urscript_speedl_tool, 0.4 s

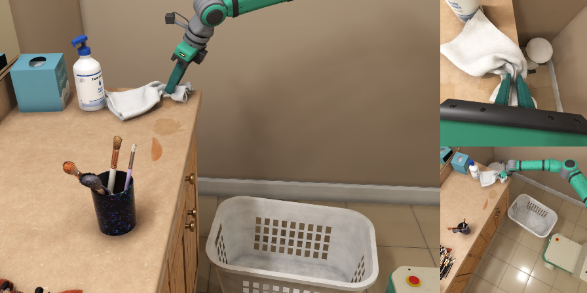R -141 615 1285, -42 89 15, 33 0 94, 16. Camera 1457, 0 54 84, 100 0 0

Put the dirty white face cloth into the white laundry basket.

speedl(in_tool([-0.129, 0.041, -0.158, -0.03, -0.03, 0.09]), a=5)
rq_move(237)
